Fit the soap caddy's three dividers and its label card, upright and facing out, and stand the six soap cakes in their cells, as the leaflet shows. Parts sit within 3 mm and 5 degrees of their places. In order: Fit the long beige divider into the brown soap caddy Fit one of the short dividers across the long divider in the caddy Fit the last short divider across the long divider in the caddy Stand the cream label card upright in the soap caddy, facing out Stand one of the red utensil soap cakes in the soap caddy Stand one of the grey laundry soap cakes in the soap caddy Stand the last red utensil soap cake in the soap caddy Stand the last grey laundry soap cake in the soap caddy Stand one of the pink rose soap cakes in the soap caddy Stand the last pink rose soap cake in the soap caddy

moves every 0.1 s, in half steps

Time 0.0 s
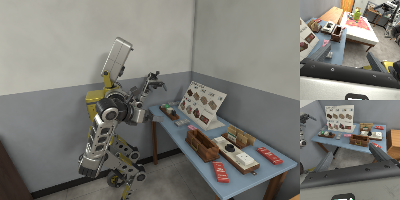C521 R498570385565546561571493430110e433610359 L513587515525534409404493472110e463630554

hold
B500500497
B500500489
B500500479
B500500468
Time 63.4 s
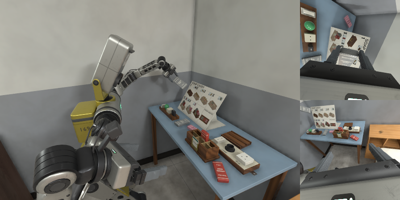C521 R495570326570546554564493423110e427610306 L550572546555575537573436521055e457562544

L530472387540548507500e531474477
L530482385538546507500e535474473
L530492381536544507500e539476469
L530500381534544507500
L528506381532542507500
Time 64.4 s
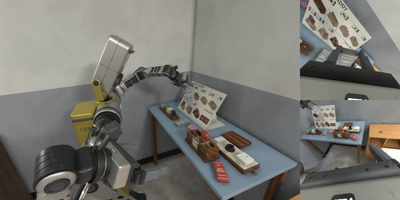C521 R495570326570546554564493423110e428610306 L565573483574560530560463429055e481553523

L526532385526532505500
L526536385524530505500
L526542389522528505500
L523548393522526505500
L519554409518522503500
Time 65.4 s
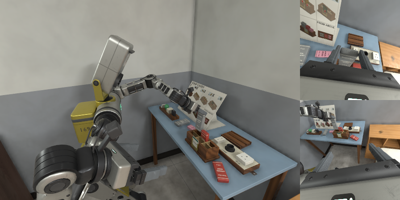C521 R495570326570546554564493423110e428610306 L574601442579558520531490406055e498561494

L498514498
L500504500
hold
hold
L498500500
L500504500
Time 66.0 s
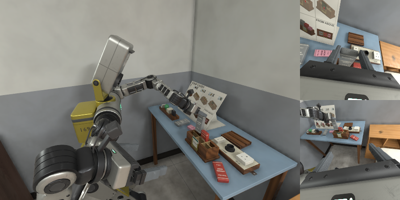C521 R495570326570546554564493423110e428610306 L574603441579558520531490406055e498562494

L500508502
L502510502500500502500
L502510504
L502510504
L502508506
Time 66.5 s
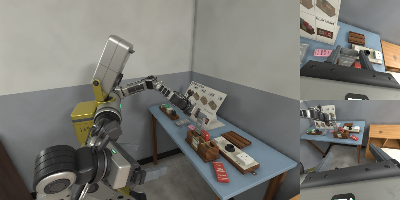C521 R495570326570546554564493423110e428610306 L575605442578559520531490406055e498563494

L500506504502500498500
L498506500
L494506494502500496500
L494506494504500496500
L496504494
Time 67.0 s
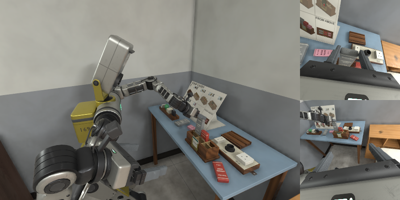C521 R495570326570546554564493423110e428610306 L574607442580556521531492405055e499564494

L498502498500500498500
hold
hold
hold
L496504496504500496500
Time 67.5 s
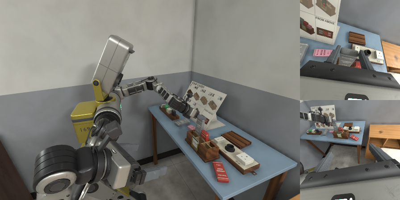C521 R495570326570546554564493423110e428610306 L574608441580556521531491405055e499564494

L490510492508500492500
L486520488510500488500
L486530488510500486500
L488542492508500488500
L492544494506500492500
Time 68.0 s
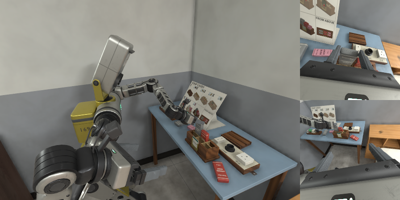C521 R495570326570546554564493423110e428610306 L571614439585545525530496405055e500568490

L496536500
L498522500
L500510500
hold
L500500500
hold
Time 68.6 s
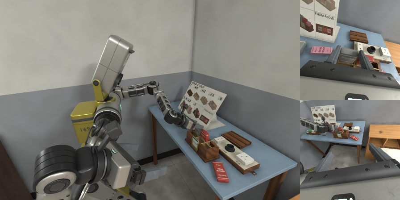C521 R495570326570546554564493423110e428610306 L571620439586544526531497405055e501571488

R500500500500500500460 L500500500500500500521
hold
hold
hold
R502502500
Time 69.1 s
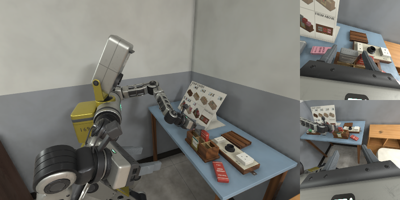C521 R495570326570546554564493423070e428610306 L571620439586544526531497405076e501571488

R512508504504506506500 L498496500
R526520511509516516500 L496488500
R549538520517530531500 L488474502500500502500
R569552526525542543500 L478466509498500506500
R581562533530548549500e499454482 L469472537495500518500
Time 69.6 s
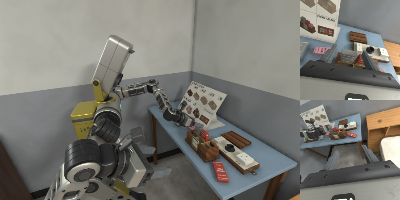C521 R505578329570555546546515413070e424606305 L568615439585546526531497405076e500568491

R585566535532550551500e519444473 L466482569493500530500
R585566537532552553500e539432465 L465496593493500542500
R583566537532554553500e561428464 L467506603491500546500e457478595
R585566539532554553500e585432469 L473508589491500538500
R585566539532554553500e601440475 L480504565493500528500
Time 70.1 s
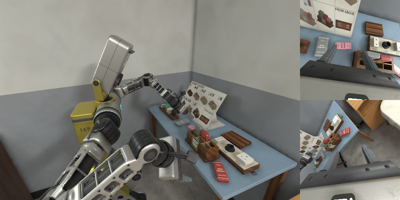C521 R528595339557574535486551415070e437589297 L559614462565573522531500405076e491562513

R585566539530552553500 L489502534497500516500
R583564539532552553500 L498502512
R583564541532554553500
R583564543532554553500
R583562543532552553500
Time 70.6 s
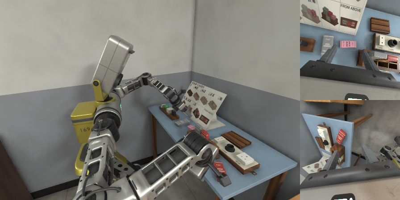C521 R550613350534586538427549453070e468578297 L558614466560577521531502405076e489562516

R583560543532552553500
R585560545532554555500e610492554
R583560545530552553500
R575558540527546545500
R561560532523538537500
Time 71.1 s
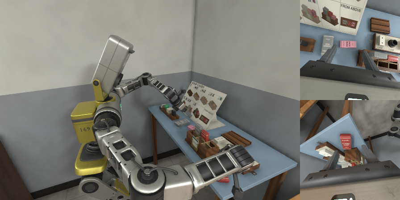C521 R571629361512585552401512503070e496578310 L558614466560577521531502405076e489562516

R539550519515524523500
R520538511508512510500
R508518504
R504506500500502500500
hold
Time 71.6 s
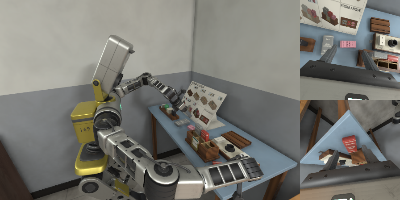C521 R577638364509582557401500516070e502581316 L558614466560577521531502405076e489562516

R500500500
hold
R500510504
R502522508
R502540512
R501550516
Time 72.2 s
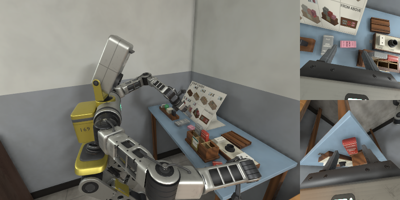C521 R577642365509582557401500516070e503583317 L558614466560577521531502405076e489562516

R501548516
R502536512
R502524508
R502516504
R500508502
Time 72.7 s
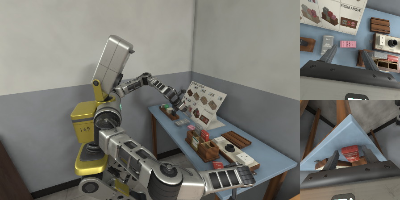C521 R577651368509582557401500516070e505587319 L558614466560577521531502405076e489562516

hold
hold
hold
R500500500500500500467
hold
hold
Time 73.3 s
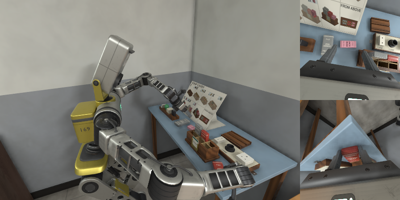C521 R577652368509582557401500516049e505587319 L558614466560577521531502405076e489562516

hold
R500496500
R500490500
R500472500500498498500
R500448500498496496500
R500430498490490488500
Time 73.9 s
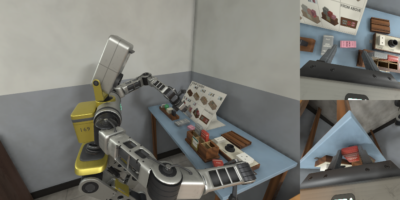C521 R577648368509582556401501515049e504584318 L558614466560577521531502405076e489562516

R498424496481478475500
R496424498471466463500
R494428504465458455500
R492432512462456451500e481464483
R491434520460456449500
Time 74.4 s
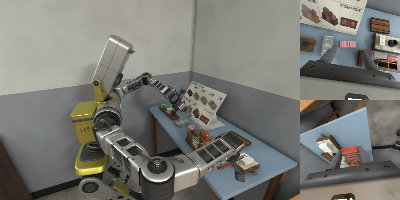C521 R576627369525590537409534479049e499575313 L558614466560577521531502405076e489562516

R489434530460454449500
R487438540460454449500
R486440548462454449500
R486442558462454449500
R484442568460454449500
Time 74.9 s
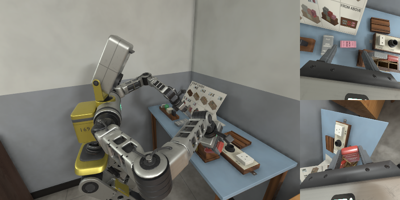C521 R573610380556581520451552430049e497570312 L558614466560577521531502405076e489562516

R482444577460454449500
R477446585460454449500e525474529
R475450593460454449500e531472537
R475454599462456451500e537474545
R473464601465458455500e540480555
